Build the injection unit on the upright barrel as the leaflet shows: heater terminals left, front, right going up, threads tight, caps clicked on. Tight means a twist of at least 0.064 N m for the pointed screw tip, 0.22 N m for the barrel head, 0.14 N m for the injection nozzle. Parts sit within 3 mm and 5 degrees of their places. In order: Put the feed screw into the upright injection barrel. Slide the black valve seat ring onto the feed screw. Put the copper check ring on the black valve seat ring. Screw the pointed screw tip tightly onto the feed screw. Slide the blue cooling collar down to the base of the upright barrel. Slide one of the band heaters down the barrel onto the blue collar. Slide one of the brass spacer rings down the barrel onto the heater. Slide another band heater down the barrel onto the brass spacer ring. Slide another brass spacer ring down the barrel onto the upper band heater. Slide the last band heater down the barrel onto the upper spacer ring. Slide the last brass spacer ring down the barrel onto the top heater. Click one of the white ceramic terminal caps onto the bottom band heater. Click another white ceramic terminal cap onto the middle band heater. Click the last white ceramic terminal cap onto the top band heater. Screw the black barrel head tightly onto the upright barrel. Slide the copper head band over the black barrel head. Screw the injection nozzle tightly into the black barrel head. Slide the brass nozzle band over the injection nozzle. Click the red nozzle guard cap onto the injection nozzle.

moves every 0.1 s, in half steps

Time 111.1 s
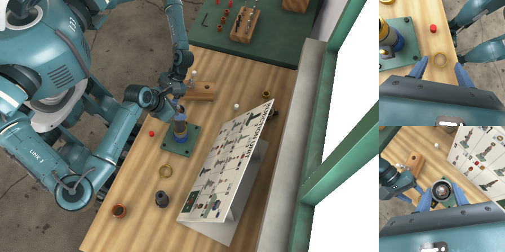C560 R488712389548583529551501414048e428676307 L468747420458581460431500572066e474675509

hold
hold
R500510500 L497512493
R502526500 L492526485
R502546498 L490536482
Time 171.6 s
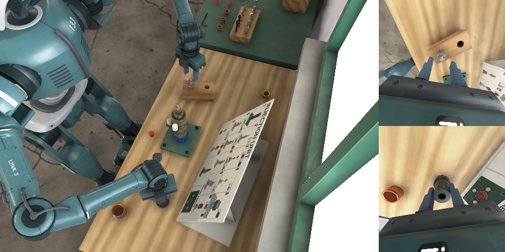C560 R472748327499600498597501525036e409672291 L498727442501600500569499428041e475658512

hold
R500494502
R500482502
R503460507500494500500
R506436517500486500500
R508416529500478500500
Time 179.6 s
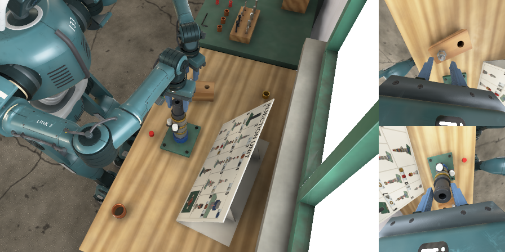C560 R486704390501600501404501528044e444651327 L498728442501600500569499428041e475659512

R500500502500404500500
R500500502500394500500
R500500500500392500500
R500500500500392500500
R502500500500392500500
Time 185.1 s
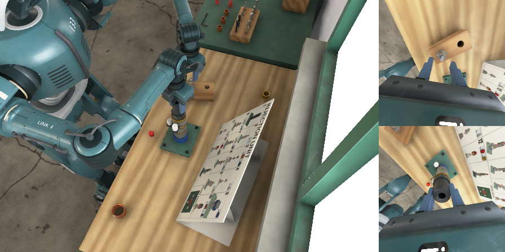C560 R487705388499600499573501432035e444652327 L498728442501600500569499428041e475659512

R504500503500608500500
R504500503500608500500
R504500503500608500500
R504500503500608500500
R504500503500608500500
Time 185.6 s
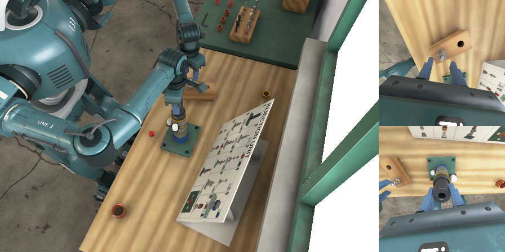C560 R486705389499600501483501401035e444652327 L498728442501600500569499428041e475659512

R504500503500606500500
R504500503500608500500
R502500502500610500500
R502500502500610500500
R502500500500608500500
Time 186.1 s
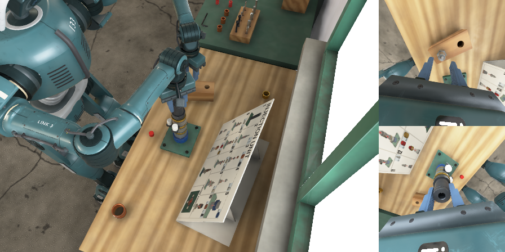C560 R486705390500600501405501469035e444652327 L498728442501600500569499428041e475659512

R502500500500606500500
R502500500500608500500
R500500500500584500500
R500500500500542500500
R500500500500512500500
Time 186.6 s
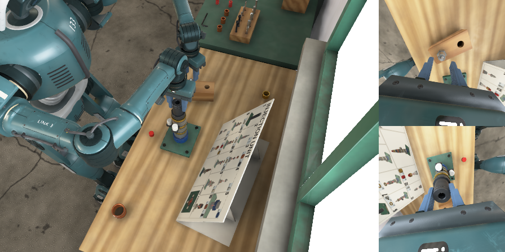C560 R486705390501600501406501534035e444651328 L498728442501600500569499428041e475659512

hold
hold
R500498500500500500514
R500498500500500500508
R500500500
hold
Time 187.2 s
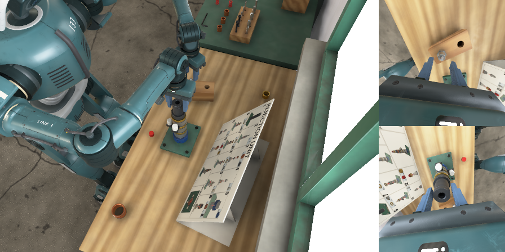C560 R486705390501600501406501535044e444651328 L498728442501600500569499428041e475659512

hold
hold
R500500500500476500500
R500500500500434500500
R500500500500404500500
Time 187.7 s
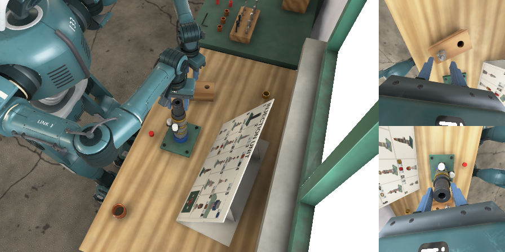C560 R486705390501600501400501505043e444651328 L498728442501600500569499428041e475659512

R500500500500394500500
R500500500500392500500
R502500500500392500500
R502500500500392500500
R500500502500392500500
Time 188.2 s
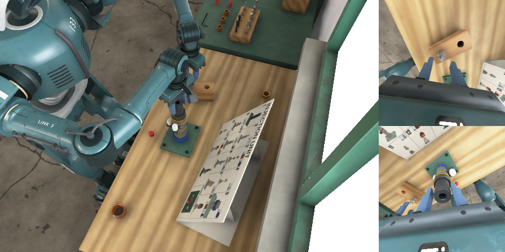C560 R486705389499600501440500420043e444652328 L498728442501600500569499428041e475659512

R500500502500392500500
R500500500500390500500
R500500500500394500500
R500500500500394500500
R500500500500392500500
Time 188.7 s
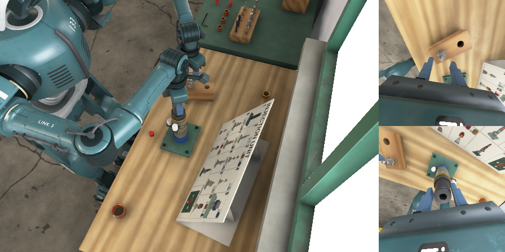C560 R487705389498600500534500406043e444652328 L498728442501600500569499428041e475659512

R500500498500392500500
R500500498500394500500
R500500498500392500500
R500500500500392500500
R500500500500392500500
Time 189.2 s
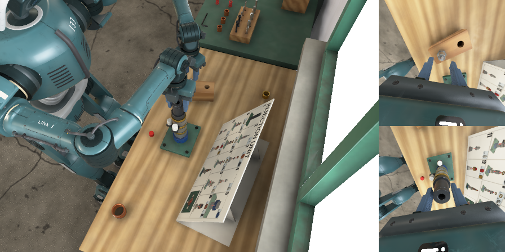C560 R487705389499600498597500477043e444652328 L498728442501600500569499428041e475659512

R500500500500394500500
R498500500500392500500
R500500500500392500500
R502500500500394500500
R502500500500392502500
